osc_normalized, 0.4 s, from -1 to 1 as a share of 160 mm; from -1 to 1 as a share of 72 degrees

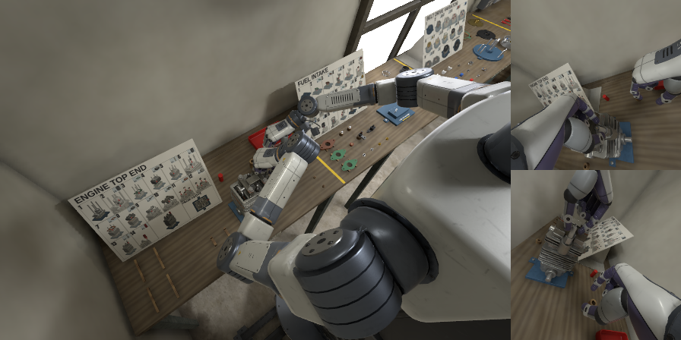R 541 -54 147, -1 24 -97, 27 94 23, 16, tips 23 25 125, 21 67 126, 7 44 74, -10 40 66, -21 39 60. L 451 45 221, 0 0 -100, -86 -50 0, 8, tips 15 -31 125, 15 -64 126, 6 -43 74, -10 -40 66, -21 -39 59. Base. Camera 88 344 950, 44 -31 -84, -58 -82 0

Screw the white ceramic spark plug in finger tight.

[0.000, 0.000, 0.000, 0.000, 0.000, 0.000, 0.68, 0.000, 0.000, 0.000, 0.000, 0.000, 0.000, 0.000, 0.000, 0.000, 0.000, 0.000, 0.000, 0.000, 0.000, 0.000, -0.006, 0.002, 0.000, 0.000, 0.000, 0.000, 1.00, 0.003, -0.023, -0.001, 0.007, 0.044, -0.001, 0.000, 0.000, 0.000, 0.000, 0.000, 0.000, 0.000, 0.000, 0.000, 0.000, 0.000, 0.000]
